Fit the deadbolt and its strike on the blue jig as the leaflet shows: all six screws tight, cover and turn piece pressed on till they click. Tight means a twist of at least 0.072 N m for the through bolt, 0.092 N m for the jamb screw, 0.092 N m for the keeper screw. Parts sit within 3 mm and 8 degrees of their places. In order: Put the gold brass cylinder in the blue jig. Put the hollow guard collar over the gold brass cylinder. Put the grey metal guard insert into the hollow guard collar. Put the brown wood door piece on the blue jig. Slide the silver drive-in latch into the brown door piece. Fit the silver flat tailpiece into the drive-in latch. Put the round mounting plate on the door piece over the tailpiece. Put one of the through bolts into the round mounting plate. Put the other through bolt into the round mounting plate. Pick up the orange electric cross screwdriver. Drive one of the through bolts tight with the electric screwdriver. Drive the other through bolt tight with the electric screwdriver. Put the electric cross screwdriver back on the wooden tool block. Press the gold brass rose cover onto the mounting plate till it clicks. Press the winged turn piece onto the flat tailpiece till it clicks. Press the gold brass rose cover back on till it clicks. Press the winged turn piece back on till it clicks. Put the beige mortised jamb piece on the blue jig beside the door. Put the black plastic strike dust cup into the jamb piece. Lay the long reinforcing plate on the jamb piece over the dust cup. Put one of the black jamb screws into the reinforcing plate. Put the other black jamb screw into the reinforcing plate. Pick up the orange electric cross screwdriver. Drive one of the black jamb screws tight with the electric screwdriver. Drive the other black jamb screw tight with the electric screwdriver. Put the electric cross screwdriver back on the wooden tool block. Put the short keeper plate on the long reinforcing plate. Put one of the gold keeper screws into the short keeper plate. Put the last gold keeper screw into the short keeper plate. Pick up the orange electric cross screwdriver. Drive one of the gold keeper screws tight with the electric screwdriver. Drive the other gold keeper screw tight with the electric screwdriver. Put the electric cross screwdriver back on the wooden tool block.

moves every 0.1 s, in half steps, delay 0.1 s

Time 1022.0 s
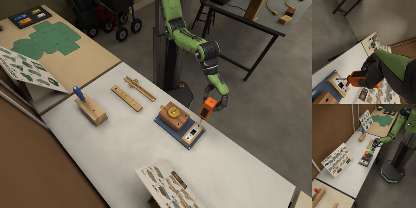C558 R560646341475589463583500444032t515522624i521567625m504572625r487571621e526619436

hold
hold
hold
R498506501
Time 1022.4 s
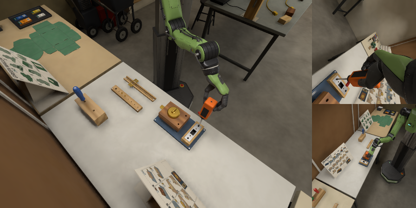C558 R560646341475590463583500444032t515522624i521567625m504572625r487571621e526619436

hold
hold
hold
R500506500
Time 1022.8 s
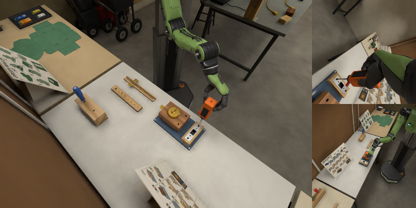C558 R560646341475589463583500444032t515522624i521567625m504572625r487571621e526619436

hold
hold
hold
hold
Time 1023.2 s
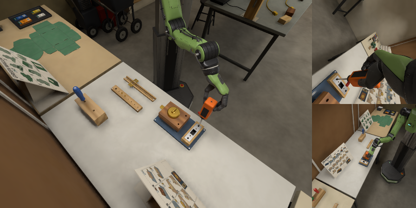C558 R560646341475589463583500444032t515522624i521567625m504572625r487571621e526619436

hold
R500508500
hold
hold
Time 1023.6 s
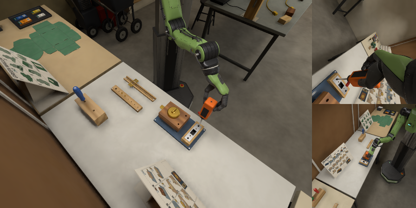C558 R561646341475589463583500444032t515522624i521567625m504572625r487571621e526619436

hold
hold
hold
hold
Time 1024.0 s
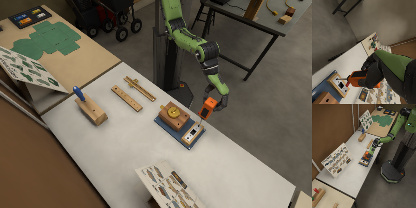C558 R561646341475589463583500444032t515522624i521567625m504572625r487571621e526619436

hold
Rt502533488m500484493r501494499
hold
hold
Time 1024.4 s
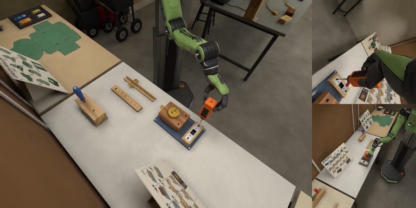C558 R561646341475589463583500444032t515522624i521567625m504572625r487571621e526619436

hold
hold
hold
hold
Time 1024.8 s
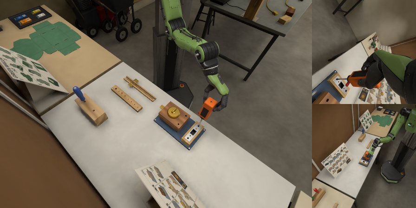C558 R560646341475590463583500444032t516523624i521567625m503572625r488570621e526619436

hold
hold
hold
hold
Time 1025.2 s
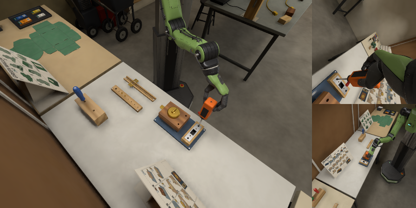C558 R560646341475590463583500444032t516523624i521567625m503572625r488570621e526619436

Rt500533489
hold
hold
hold
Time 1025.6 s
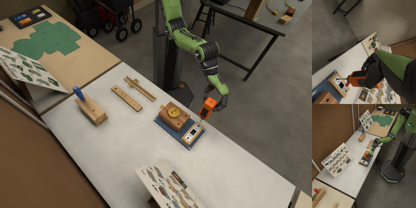C558 R560647341475590463583500444032t516522624i521567625m503572625r488570621e526619436

hold
hold
hold
hold
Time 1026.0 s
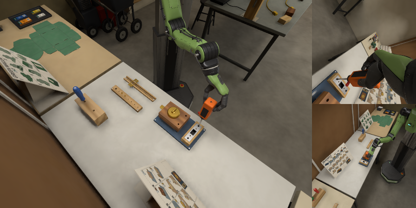C558 R560647341475590463583500444032t516522624i521567625m503572625r488570621e526619436

hold
hold
hold
hold
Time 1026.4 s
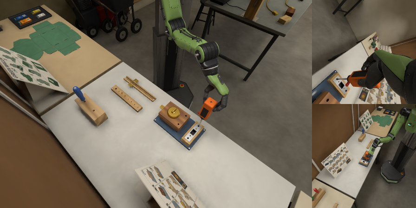C558 R560647341475590463583500444032t516522624i521567625m503572625r488570621e526619436

hold
Rt499533489
hold
hold
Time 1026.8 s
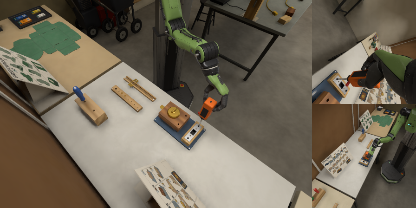C558 R560647341475590463583500444032t515522624i521567625m503572625r488570621e526619436

hold
hold
hold
hold
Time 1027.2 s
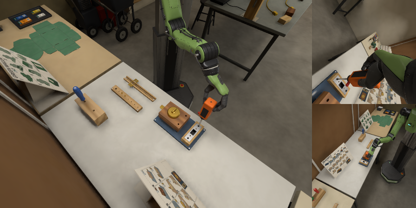C558 R560647341475590463583500444032t515522624i521567625m503572625r488570621e526619436

hold
hold
hold
hold
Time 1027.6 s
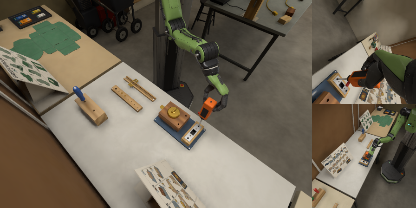C558 R560647341475590463583500444032t515522624i521567625m503572625r488570621e526619436

hold
hold
hold
hold
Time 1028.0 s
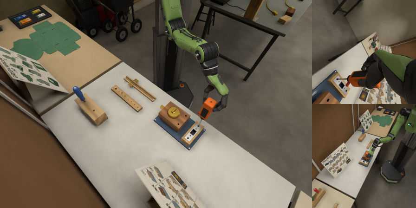C558 R560647341475590463583500444032t515522624i521567625m503572625r488570621e526619436

hold
hold
hold
hold
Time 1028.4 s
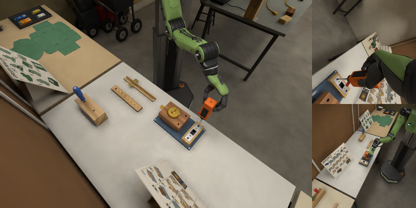C558 R560647341475590463583500444032t515522624i521567625m503572625r488570621e526619436

hold
hold
hold
hold
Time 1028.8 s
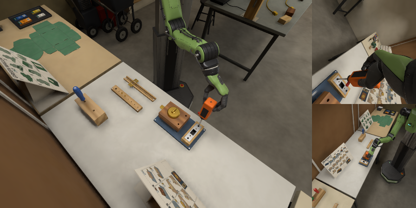C558 R560647341475590463583501444032t515522624i521567625m503572625r488570621e526619436

hold
hold
hold
hold
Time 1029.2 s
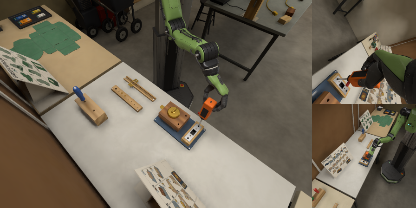C558 R560647341475590463583501444032t515522624i521567625m503572625r488570621e526619436

hold
hold
hold
hold
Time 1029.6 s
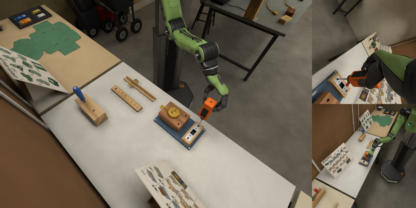C558 R560647341475590463583501444032t515522624i521567625m503572625r488570621e526619436

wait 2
R500502500
R500504500
hold
R500506500
hold
Rt498533489
hold
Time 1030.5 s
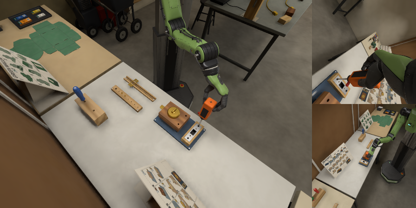C558 R560647341475590463583500444032t515522624i521567625m503572625r488570622e526619436

hold
hold
hold
hold
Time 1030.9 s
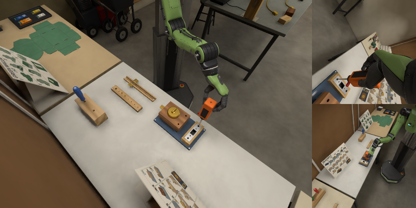C558 R561647341475590463583500444032t514522624i521566625m503572625r487571622e526619436

Rt500534488
hold
hold
hold
